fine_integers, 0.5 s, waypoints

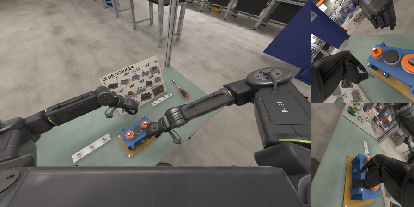R 280 13 1011, 0 0 -100, -10 99 0, 12, tips 13 22 105, 13 57 106, 6 36 62, -8 34 55, -18 34 49. L 416 127 1016, 1 0 -100, -21 98 0, 0, tips 12 -29 104, 14 -46 106, 5 -38 53, -9 -35 47, -18 -36 43. Base. Head 0 56. Camera 125 1 1550, 56 0 -83, 0 -100 0
28048,1280,101105,-1602,31372,7,1243,1254,2160,10499,1265,5697,10589,564,3630,6222,-832,3426,5513,-1843,3364,4916,41612,12749,101574,-3302,31099,32,27,1244,-2922,10433,1359,-4639,10564,515,-3779,5282,-881,-3508,4702,-1817,-3562,4264,0,0,0,5,9762

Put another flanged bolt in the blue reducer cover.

28039,1303,101112,-1600,31369,15,1228,1243,2172,10499,1253,5675,10586,559,3677,6186,-836,3411,5446,-1820,3364,4904,34100,18972,102271,2384,31270,-13,0,1444,-4416,9926,1602,-3178,9978,513,-3774,5263,-903,-3522,4687,-1758,-3518,4303,-3,-10,-5,-22,9756
